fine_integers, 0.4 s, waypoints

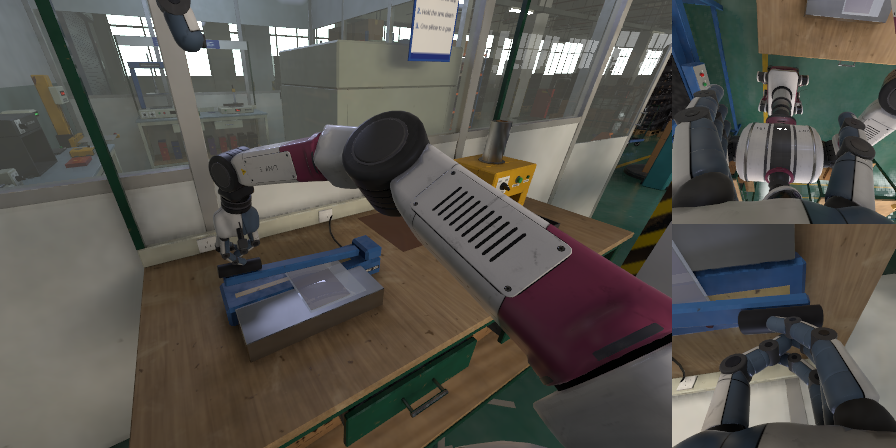R 736 -105 175, 26 9 -96, 0 100 10, 0, tips 0 0 138, 23 -9 140, 0 8 147, -23 -8 141. L 389 9 586, 0 0 -100, 0 -100 0, 126, tips 0 76 145, 23 -74 147, 0 -74 147, -23 -74 147. Camera 139 -44 556, 77 -43 -48, -48 -87 0
73637,-10457,17475,228,28765,1414,0,0,-31,13767,2303,-870,14049,0,829,14689,-2303,-848,14055,38899,884,58598,31412,0,13,12610,0,7575,14486,2303,-7407,14654,0,-7407,14654,-2303,-7407,14654

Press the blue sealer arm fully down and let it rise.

73616,-11993,21857,462,28610,3217,0,0,-1092,14223,2303,277,14558,0,768,14735,-2303,191,14573,38927,900,58540,31415,0,3,12610,0,7575,14486,2303,-7407,14654,0,-7407,14654,-2303,-7407,14654
